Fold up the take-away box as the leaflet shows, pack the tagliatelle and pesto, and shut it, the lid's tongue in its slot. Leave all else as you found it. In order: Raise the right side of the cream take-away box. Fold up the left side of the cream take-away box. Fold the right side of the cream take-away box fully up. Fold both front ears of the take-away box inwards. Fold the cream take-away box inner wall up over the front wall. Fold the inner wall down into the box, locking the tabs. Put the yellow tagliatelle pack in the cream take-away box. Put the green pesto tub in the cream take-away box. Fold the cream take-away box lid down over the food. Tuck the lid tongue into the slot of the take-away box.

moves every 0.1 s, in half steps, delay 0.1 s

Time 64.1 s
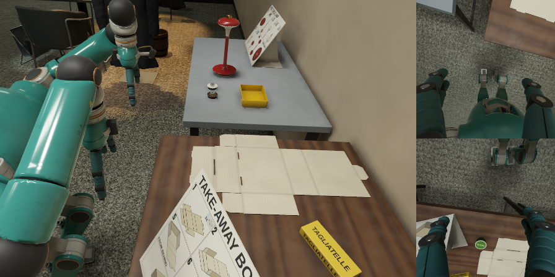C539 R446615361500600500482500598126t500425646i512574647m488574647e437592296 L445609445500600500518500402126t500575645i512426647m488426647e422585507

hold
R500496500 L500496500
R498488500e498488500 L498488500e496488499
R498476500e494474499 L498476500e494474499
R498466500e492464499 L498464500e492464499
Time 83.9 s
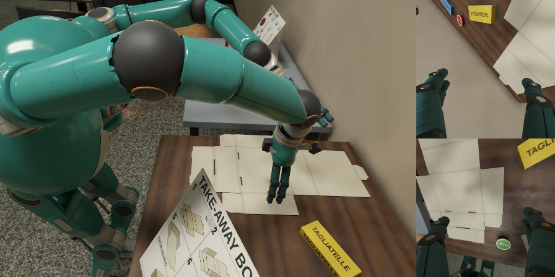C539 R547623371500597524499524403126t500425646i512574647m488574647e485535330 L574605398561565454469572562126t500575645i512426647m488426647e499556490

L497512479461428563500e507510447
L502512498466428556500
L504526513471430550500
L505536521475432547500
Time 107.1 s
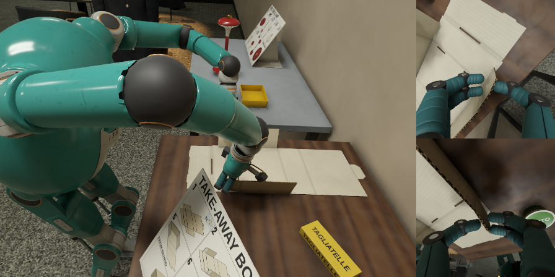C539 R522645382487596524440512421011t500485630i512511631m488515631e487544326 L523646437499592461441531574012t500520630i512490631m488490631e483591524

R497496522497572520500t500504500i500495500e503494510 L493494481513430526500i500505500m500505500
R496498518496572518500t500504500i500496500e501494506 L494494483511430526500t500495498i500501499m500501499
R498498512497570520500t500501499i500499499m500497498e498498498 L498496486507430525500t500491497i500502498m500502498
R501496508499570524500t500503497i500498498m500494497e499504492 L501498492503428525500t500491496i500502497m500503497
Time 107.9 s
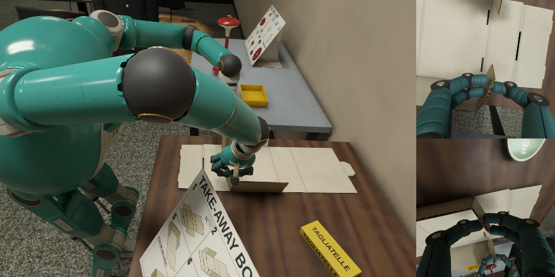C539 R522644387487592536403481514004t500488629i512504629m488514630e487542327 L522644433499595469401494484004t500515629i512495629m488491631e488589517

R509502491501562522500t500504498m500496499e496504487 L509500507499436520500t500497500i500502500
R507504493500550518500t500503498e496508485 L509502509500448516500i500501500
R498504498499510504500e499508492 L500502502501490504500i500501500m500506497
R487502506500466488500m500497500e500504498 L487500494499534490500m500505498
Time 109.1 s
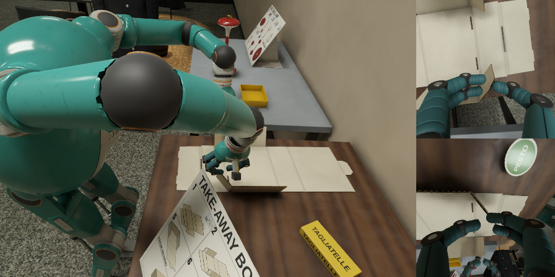C539 R518636385488594532402492484015t500483629i512511630m488519630e483541320 L517636435500595469402506518013t500520629i512491629m488487631e486586521

R554482501499512496500t500490502i500513501m500510500 L459492502495544481500t500509500i500486501m500489499e483496524
R558480504499512494500t500497500i500504500m500503500 L462490501493548481500t500501500i500496501m500498500
R550486503499512496500t500490501i500511500m500511504 L464494499493548481500t500505501i500492501m500494500
R548494503499512494500t500498500i500503500m500503500 L466498499495546479500t500499500i500497500m500498500
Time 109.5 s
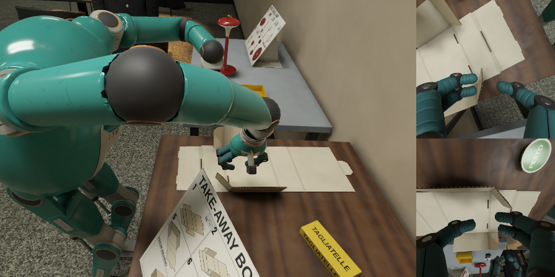C539 R530631385494595532400496493033t500475630i512523631m488527631e484540323 L509633435503593464415521549030t500526629i512479630m488478631e482584526

R548498503499512494500t500491502i500510503m500510508 L466498499495546479500i500497500m500497500
R548498505499512494500t500490507i500511508m500509510 L464498499495546481500t500498500i500500499m500500499
R549502513497508495500t500490507i500510507m500506507 L462500495502548482500i500501500
R552510521494502499500m500501500 L463502489511548481500t500498500i500501500
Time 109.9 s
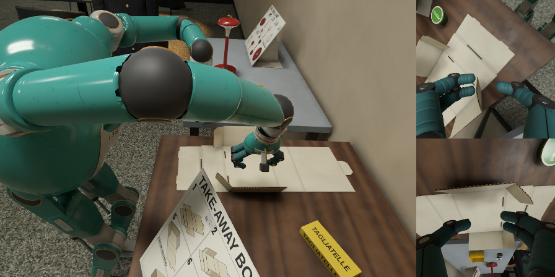C539 R540631386500595531400500501054t500465634i512534636m488539640e486541327 L501633435504592460441534573032t500525629i512476630m488476630e479584530

R553516523492500501500 L466504485513548482500t500496499i500502500m500502500
R553518523492500499500m500499498 L466504485513548482500t500497500i500502500m500503501
R545520522492500499500 L467506479515550482500t500499499m500501500
R537526521494500499500 L467510475515550482500t500499500i500502500m500502500
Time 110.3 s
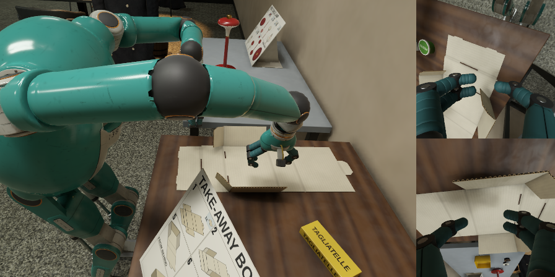C539 R552634391500597526400499501059t500461638i512537638m488538638e492548338 L493634432504595468477532592027t500522629i512478630m488478631e482584526

R533530521494500499500 L467512473515550482500
R530530520494500499500 L469512476515550480500t500497499i500503499m500503499e533496450
R516530512 L475512476515548480500t500501500i500501500m500501500e529494451
R504528503498500498500 L481512477513548482500t500498499i500502499m500502499e525498451
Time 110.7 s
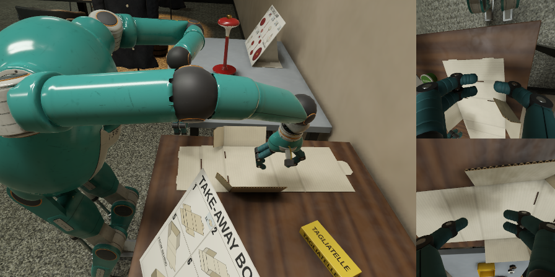C539 R558640395499598522400499501059t500461637i512537638m488538638e496556349 L486637426507597477518522596023t500521629i512480630m488480630e490584516

R500528500 L481512475513548482500t500498501i500502501m500502501
R496536499 L479516473515550482500t500499500i500501500m500501500
R502540502 L484520472520564485500t500496499i500503499m500503499
R502550502 L488526472526580485500t500499500i500501500m500501500
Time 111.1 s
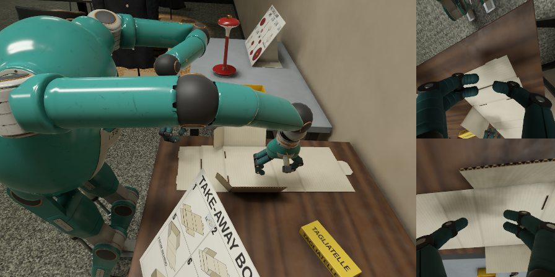C539 R558647395500598521400500501059t500461637i512537638m488538638e497561350 L482640421513598483555507583021t500520629i512482630m488481630e495584504

R500550500 L492530471528588486500t500497499i500503499m500503499
R498540498 L494534471528590486500t500500501i500500501m500500501
R498532500 L495532475528584488500t500497499i500502499m500502499
R502524500 L497528481526574489500t500501501i500499501m500499501
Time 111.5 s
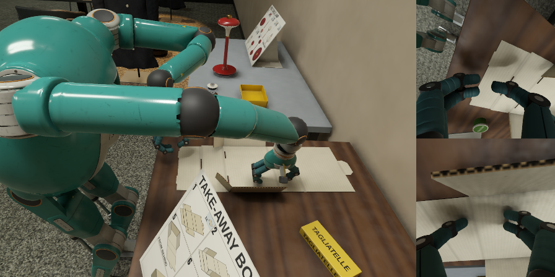C539 R558656395500598521400500501059t500461637i512538637m488538638e498568352 L481647415516599495594486531017t500517629i512484630m488483630e500582488

R500526500i500500502 L497520490515550492500
L501512494507526495500m500499501
Ri500499503 L502504498
Rt500499501i500499504
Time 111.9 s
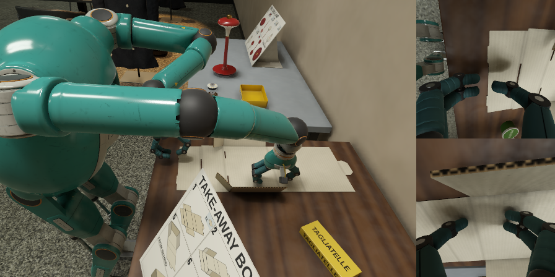C539 R558657395500598521400500501059t500462636i512539636m488538638e498569352 L480650413521598500598479498018t500518629i512483630m488483630e501581479

hold
Ri500498505
hold
Rt500499502i500498505
L504498499
Ri500498505 L506498499
hold
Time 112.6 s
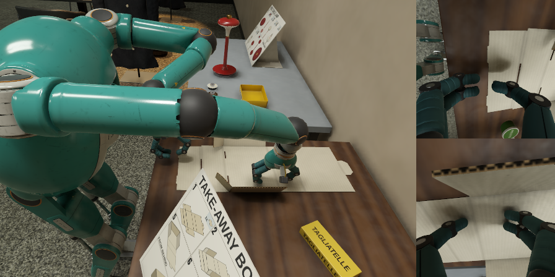C539 R558656395500598521400499501059t500462637i512538637m488538638e498569353 L480650413521598499598479499018t500518629i512483630m488483630e501581479

hold
Ri500499505
hold
L508514497500498500500
Rt500498500 L519538493500494498500
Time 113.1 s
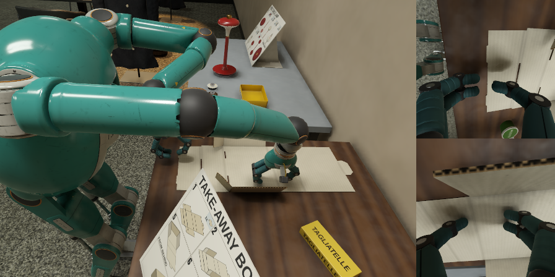C539 R558656395499598521400499501059t500461638i512538638m488538638e498569353 L480650413521598499598479499018t500518629i512483630m488483630e501581479

L521548493501492496500
L516538498501496496500
Rt500499500 L512524500
Ri500500504 L510512501500500498500
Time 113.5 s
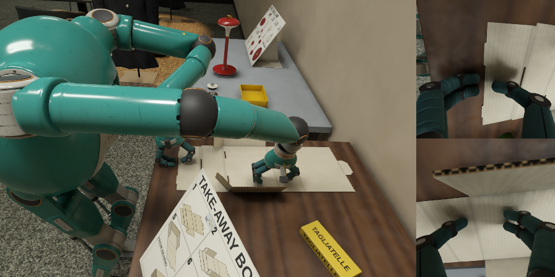C539 R558656395499598520400499501060t500461637i512537638m488538638e498569353 L484659412523597501597477502018t500518629i512483630m488483630e501586478

R500528500 L512506502
L518506500
Ri500501504 L524506501m500500501
L524506501
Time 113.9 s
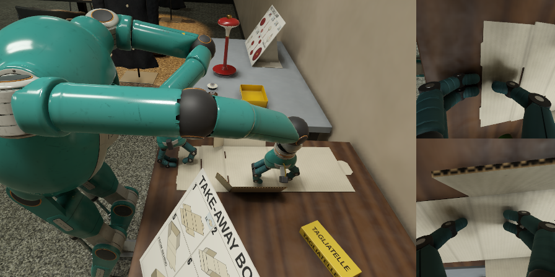C539 R558656395499598521400499501060t500461637i512537638m488538638e498569353 L485659412523597501597477502018t500518629i512483630m488483630e501586479

Ri500502504 L520506503i500500501
L516508502
hold
Rt500501499 L514508502m500502501
Ri500503504 Li500503501
L514506502m500503501
L514504502
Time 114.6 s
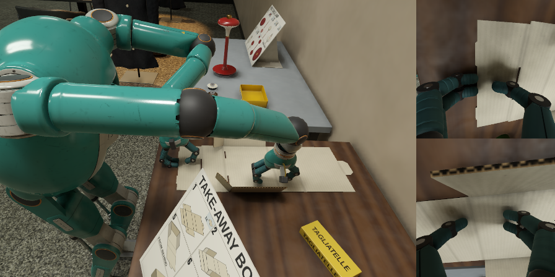C539 R558656395499598521400499501059t500461637i512537638m488538638e498569353 L487659412523597501597477502020t500518629i512481630m488481631e501585479

Ri500504504 L514500502i500504501m500504501
Rt500500501 L514496500i500505500
L514490500m500506499
Ri500505504 L514486500501500496500i500507498
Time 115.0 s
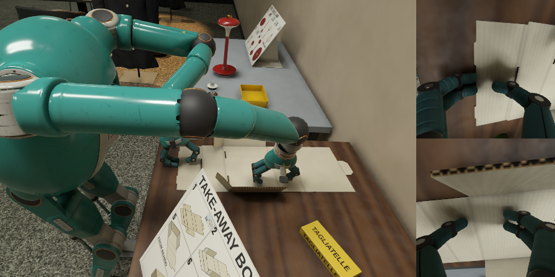C539 R558656395499598521400499501059t500461637i512537638m488538638e498569353 L487658412523597501597477502022t500518629i512479633m488479633e501585479

L512480498499500492500i500508497m500507497
L514476498499498490500m500508496
L517476496499498490500i500508496m500508496
Ri500506504 L521476497500500486500i500508496m500508496
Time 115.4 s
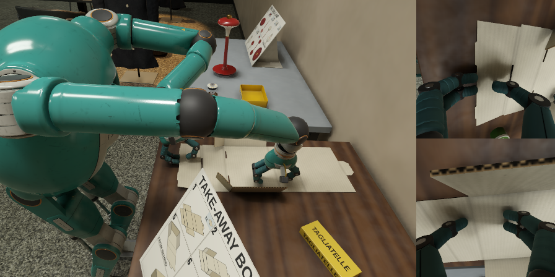C539 R558656395499598521400499501059t500461637i512536638m488538638e498569353 L488653412528596501596472502021t500518629i512480632m488480632e501582479

L523476497500500486500i500508496m500508496
Ri500508504 L523478495500498488500i500508496
Rt500500499 L521486495499498490500m500507497
Ri500509504 L517494496
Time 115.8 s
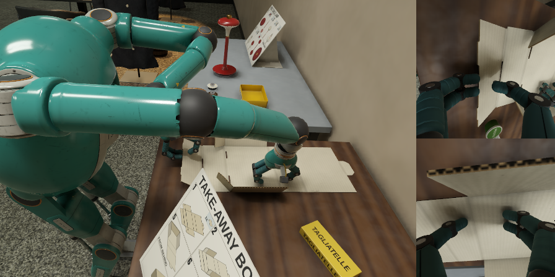C539 R559656395500598521400500501058t500461637i512536638m488538638e498569353 L490648412536593501593464502017t500518629i512484629m488484629e502579477

Li500501500m500502500
Ri500509505 Li500496502m500496502
Ri500509505 Li500495503m500495502
hold
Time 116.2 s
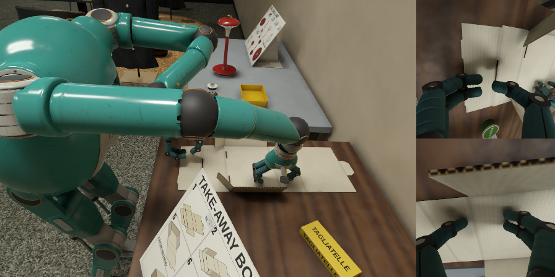C539 R559656395499598521400499501059t500461637i512536637m488538638e498569353 L492648412537593501593463503015t500518629i512486629m488486629e502578477

Rt500500501i500510505 Li500497501
L500502500
Ri500511505 Li500499500
hold
Ri500512505 L502502500
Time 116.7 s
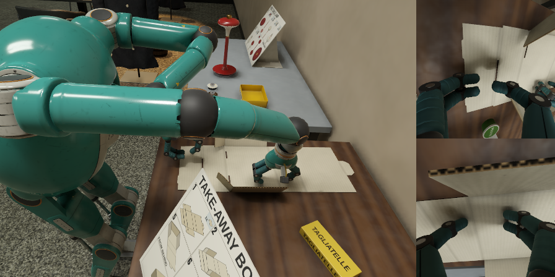C539 R559656395500598521400499501059t500462637i512537637m488538638e498569353 L492648412537593501593463503018t500518629i512483631m488484630e502578477

hold
L500504500500500502500
Ri500512505 L484514498501500510500
Rt500499500i500513505 L468528498500500518500
L468540500499500520500
L480544501500500516500
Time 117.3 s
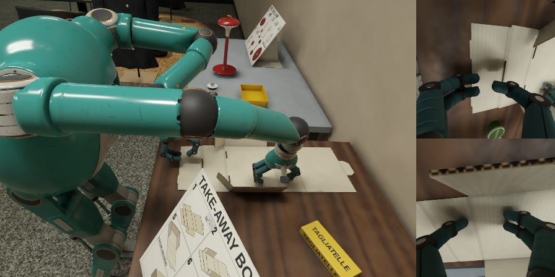C539 R559656395500598521400499501058t500462637i512537637m488538638e498569353 L488651411531595501595469503018t500518629i512483631m488483630e501581477

L494538501
Ri500514505 L504528501
L508516501
L512508502m500499501
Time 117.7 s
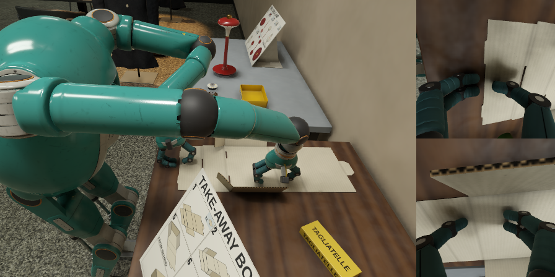C539 R559656395499598521400499501059t500461637i512537638m488538638e498569353 L485659411524597501597476503018t500518629i512483630m488484630e501586478

R494530499 L518508500500500500500
R492530501i500515505 L522508501i500500501
R488530500 L522508501
R486530500 L520506503
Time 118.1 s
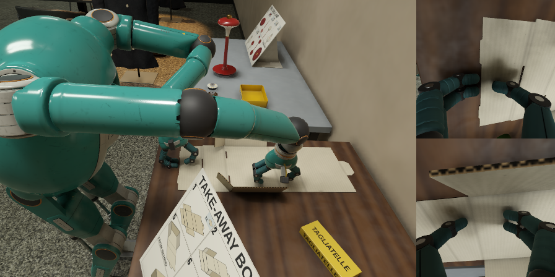C539 R559656395500598521400499501059t500461637i512536638m488538638e498569353 L487659411523597500597477502018t500518629i512483630m488483630e501586479

Ri500517505 L516502504
R490530501i500519505 L514500504
R490530501i500521505 L512496504i500502501m500502501
Ri500522505 L512494504e502486500
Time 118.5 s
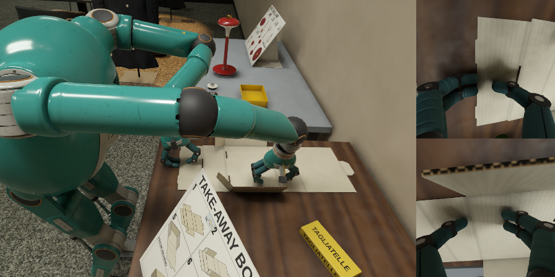C539 R558656395500598521400500501058t500461637i512533638m488538638e498568352 L488658411523597500597477502021t500518629i512480631m488480631e501585480

Ri500523505 L512490502501500496500i500504500
R488530500i500524504 L512486502501500494500i500505498m500505498
Rt500501500 L512482500501500492500i500506498m500506498
Ri500525504 L514482500499498492500i500507497m500507497
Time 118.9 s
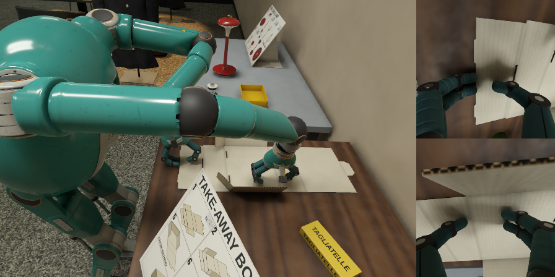C539 R558656395500598521400500501058t500461637i512533638m488538638e498568352 L489656412525597501597475502022t500518629i512479633m488479633e501583479

R488530500i500526504 L516482498499498492500i500508497
R486530500i500527504 L518482498499498492500i500509496m500508496
Ri500528503 L522480499499500490500i500509496m500509496
R488530500i500529503 L524480499500500488500i500509496m500509496
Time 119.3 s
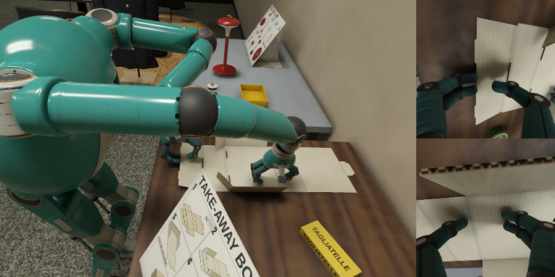C539 R558656395500598521400500501057t500461637i512533638m488538638e498568351 L489653412528596501596472502022t500518629i512479633m488479632e501580478

Re500502500 L526482500502498488500i500510496m500509496
R488530500i500528502 L526484500502498488500
Ri500528502 L528486500500498488500m500508497
L530488500500498488500m500507499
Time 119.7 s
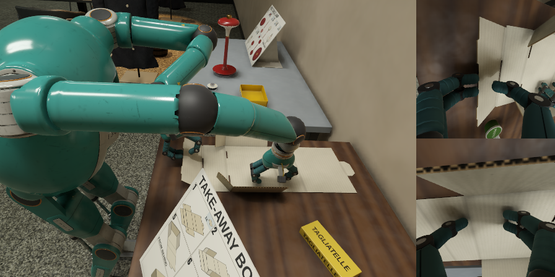C539 R557656395500598521400500501059t500461637i512536637m488538638e498567352 L491648412535594501594465501018t500518629i512483629m488483629e502577477

L532490500499498490500i500505500
Ri500524503 L532490500501498492500m500503502
R490528501i500523503 L532492500i500501503m500500503
Ri500522503 L526494502i500498504m500498504
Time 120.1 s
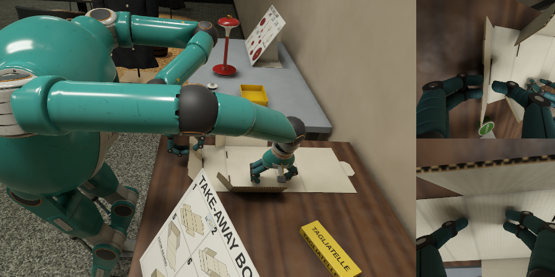C539 R557656395500598521400500501060t500462637i512540637m488538638e498567352 L495644412541591501591459502012t500518629i512489626m488489626e502574477

R492528501i500521504 L508490501i500496505m500496505
R494528499 L488488498500500500500t500502500i500492505m500492505
R498528500i500520504 L474498498499500506500t500504500i500490504m500489504
R498530500i500518504 L466510499498500512500t500501500i500494501m500494501
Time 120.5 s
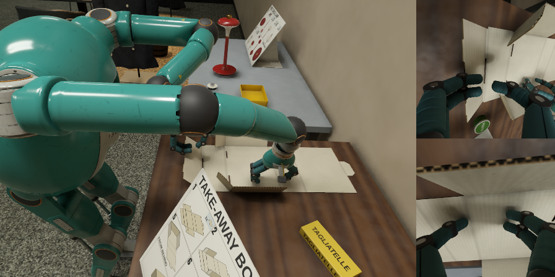C539 R557656395500598521400499501061t500462637i512541637m488538638e498567352 L496642412542591501591458502015t500519629i512487630m488486630e502573478

R496530499i500516504 L464528499500500516500t500505501i500492500m500493500
R496530499i500514504 L466538497500500516500t500504500i500495499m500496499
Ri500512504 L480526497501500510500
Ri500510504 L494510499
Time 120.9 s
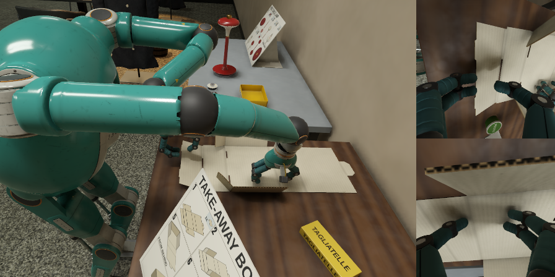C539 R558656395499598521400499501062t500462637i512545638m488538638e498568353 L488647412532595501595468502028t500523630i512478631m488478631e502577477

Ri500509505
Ri500507505
Ri500506505 L504506501t500501500m500499500
Ri500505505 L506526501499500494500
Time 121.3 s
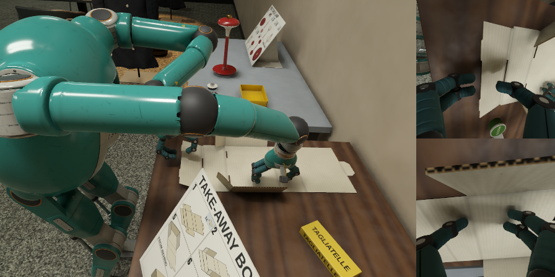C539 R558656395499598521400498501062t500462637i512544638m488538638e498568353 L487648412531595501595469502031t500525629i512476631m488476631e502578477

Ri500504505 L510544501499500490500
Ri500504505 L514544502500500488500
Ri500503504 L520534503499500490500t500499500i500501499m500501499
Ri500502504 L528522502t500497499i500503499m500503499
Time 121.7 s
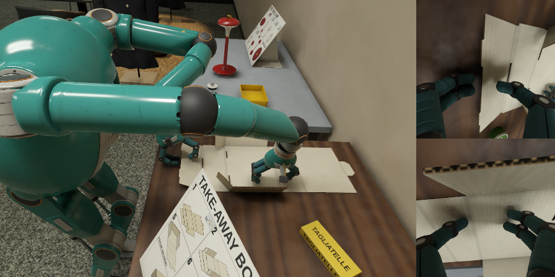C539 R558656395498598521400498501061t500462637i512543639m488538638e498568353 L489656412538593501593462502032t500526629i512476631m488476631e501582476

R494532501i500501504 L538510499t500496500i500504500m500504500
Ri500500504 L550504501501500504500t500499500i500501500m500501500
L554498501501500510500t500497499i500502499m500502499
R496530501i500501505 L542482502500500514500t500495497i500504498m500504498
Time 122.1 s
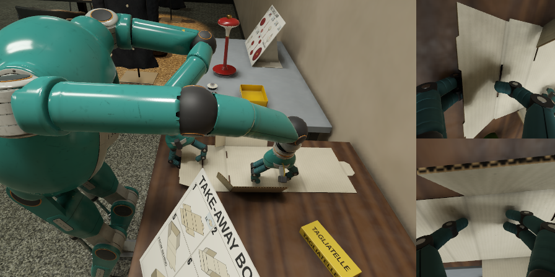C539 R557656395498598521400498501060t500462637i512541638m488538638e498568353 L495657412537593501593463502027t500523629i512479630m488478630e501582478

Rt500499500i500500504 L528466500500500516500t500493497i500506498m500505498
Ri500500504 L520458499498500514500m500505499
Ri500500504 L524456499498500512500t500496499i500505498m500504499
R498530502 L532452500501500510500t500497500i500505499m500504499
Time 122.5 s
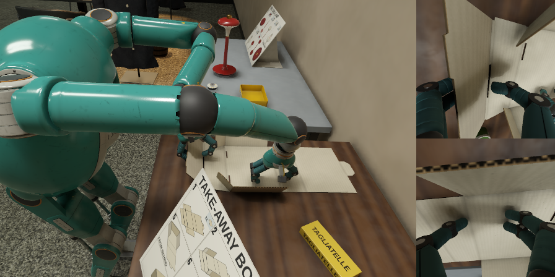C539 R557656395498598520400498501060t500461637i512539638m488538638e498568353 L502650412526597500597474502017t500516626i512482629m488482629e501577483

Ri500500504 L540450501501500508500t500497500i500505499m500504499
L546452500499500506500t500497500i500505499m500504499
R498530502i500499504 L555456499t500504503i500499502m500498502
Rt500501500 L564462501m500497503
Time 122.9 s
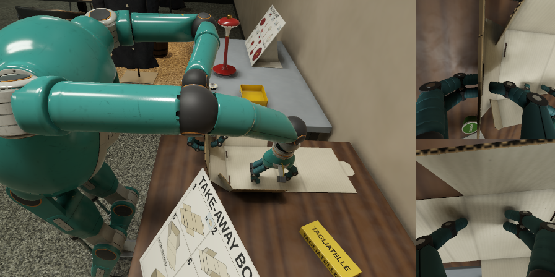C539 R557656395499598520400498501061t500461637i512539638m488538638e498567353 L510639412521598500598479502011t500513626i512485629m488485628e501570486

L573466500i500497502m500497503
L577478500i500499501m500499502e501484494
L579492501e501492490
Ri500499505 L576504502i500501500e502502488
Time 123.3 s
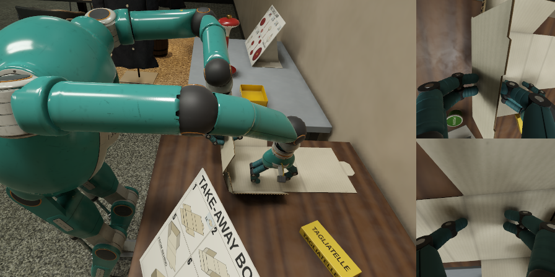C539 R557656395499598520400498501060t500461637i512539638m488538638e498567353 L525633413521598500598479502020t500518629i512481631m488481632e501566486

L568510503t500504501i500497500m500497500
L542504504t500512501i500487499m500488499
L514494502t500505500i500495499m500495499
L480478501t500510499i500488498m500489498
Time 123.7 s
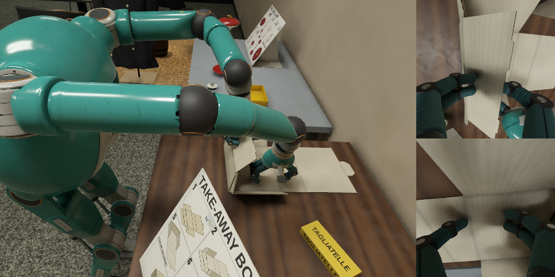C539 R557656395499598520400498501060t500461637i512538638m488538638e498567353 L536633413520598500598480502033t500525630i512475631m488474632e501567484

R500530500 L451468501t500502499i500495499m500496498
R502528500 L438476510494494503500t500509502i500486503m500487502
R504524501 L438494524486484510500t500504503i500497500m500494500
R510508501 L444506543484472516500t500507505i500493509m500486509
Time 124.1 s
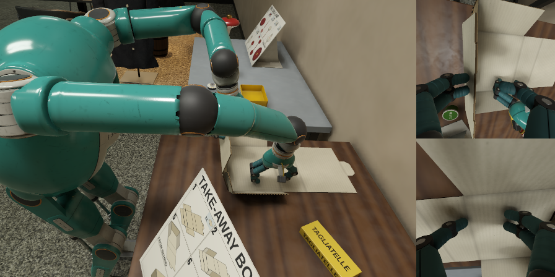C539 R557656395498598520400498501060t500462637i512539638m488538638e498567353 L525627414520598497598481506050t500531630i512464632m488464632e501564488

R516486502 L452512558483460522500t500505505i500499505m500492507
R530456504501498496500i500497502 L464518570482448528500t500510511i500492513m500489514e472514587
R538428503501492494500t500501499i500496497m500499499 L474522575483444532500t500508508i500500503m500504503e466514586
R521426493501474490500t500503500i500499500m500498500 L479518562490456527500t500508508i500497506m500500506
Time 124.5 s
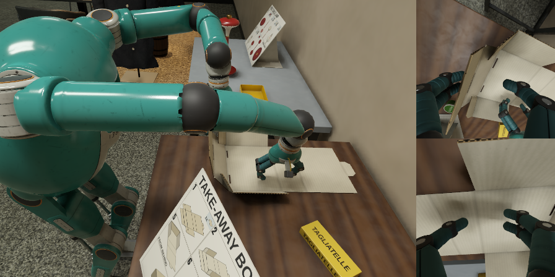C539 R562649396499598520400499500059t500462637i512538642m488538638e498567354 L515630427505599488592499539068t500540639i512458641m488451643e496567505

R503436478500460484500t500501498i500500496m500498497 L484514540497470520500t500502502i500500502m500506501
R492444469498452482500t500501501i500502501m500499500 L488512529500476516500t500508503i500491505m500494504
R490450470498450482500t500503500i500498500m500497500 L490514529500478514500t500510501i500489503m500492502
R489470474498452484500t500500498i500500497m500501500 L490512527500480514500t500518501i500483501m500484501
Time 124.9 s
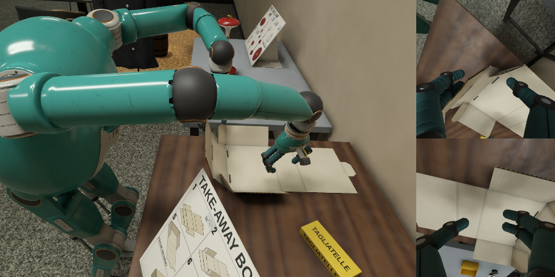C539 R562635391505598521405511470056t500463636i512537640m488536637e496557348 L512633436494599485579514559078t500548645i512454646m488452646e491569515

R491492475496450485500t500501500i500498499m500498499 L491512523500480514500t500509501i500497500m500498500
R492504473496450487500t500498499i500500496m500500497 L491512521498478516500t500506500i500493500m500494500
R492506471496450487500t500499500i500501500m500501500 L493512521498480514500t500510500i500488500m500489500
R490508472496450485500t500503499i500498500m500499500e490496468 L494508513501488508500i500486500m500485500
